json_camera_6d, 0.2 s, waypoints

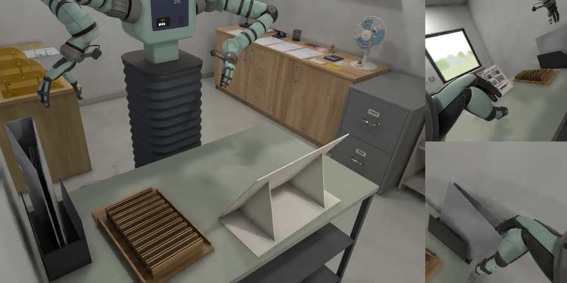R -415 -116 914, 3 88 47, -82 29 -50, 75, tips 13 -4 104, 18 83 105, 4 83 105. L 45 -249 1413, -34 94 4, -30 -15 94, 22, tips 12 -22 105, 18 -57 106, 3 -57 105. Base. Camera 1601, 3 -85 -53
{"right": {"position": [-0.415, -0.116, 0.914], "rotation": [0.578, 0.372, -0.726, -0.815, 0.291, -0.500], "gripper": 0.075, "thumb": [0.013, -0.004, 0.104], "index": [0.018, 0.083, 0.105], "middle": [0.004, 0.083, 0.105]}, "left": {"position": [0.045, -0.249, 1.413], "rotation": [-0.891, -0.307, -0.334, -0.303, -0.146, 0.942], "gripper": 0.022, "thumb": [0.012, -0.022, 0.105], "index": [0.018, -0.057, 0.106], "middle": [0.003, -0.057, 0.105]}, "base": [0.000, 0.000, 0.000]}

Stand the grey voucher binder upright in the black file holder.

{"done": true}
